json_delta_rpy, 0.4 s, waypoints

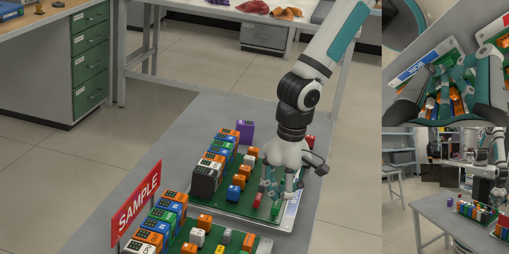R 365 372 56, 0 0 -100, 100 0 0, 3, tips 0 -8 147, 26 -9 109, 7 7 148, -7 8 148, -25 -8 108. Base. Camera 300 1332 685, 25 -85 -46, -94 -32 8

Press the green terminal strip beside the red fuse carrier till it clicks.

{"arm": {"position": {"x": 0.0, "y": 0.2, "z": -8.0}, "grip": 0.00, "thumb": {"thumb_x": 0.0, "thumb_y": 0.1, "thumb_z": 0.0}, "index": {"index_x": 0.2, "index_y": -0.2, "index_z": 0.2}, "middle": {"middle_x": -1.9, "middle_y": -1.0, "middle_z": -1.0}, "ring": {"ring_x": 2.2, "ring_y": -0.7, "ring_z": -0.8}, "little": {"little_x": -0.1, "little_y": 0.5, "little_z": 0.6}}}
